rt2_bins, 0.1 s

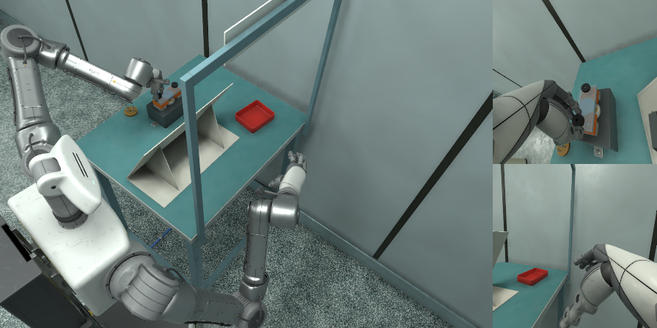R 645 -168 164, 34 63 -70, 89 2 45, 104, tips 9 -10 133, 25 112 135, 7 113 135, -11 113 131. L 582 406 137, 0 0 -100, -74 -67 0, 21, tips 15 -31 134, 26 -69 136, 7 -68 136, -11 -46 60. Base. Camera -19 -591 1220, 45 39 -80, 70 -71 5

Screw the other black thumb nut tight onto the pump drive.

0 128 128 128 128 128 128 0 128 128 128 128 128 128 128 128 128 128 128 128 120 128 128 128 128 128 196 128 129 128 128 126 128 128 126 128 128 128 128 128 128 128
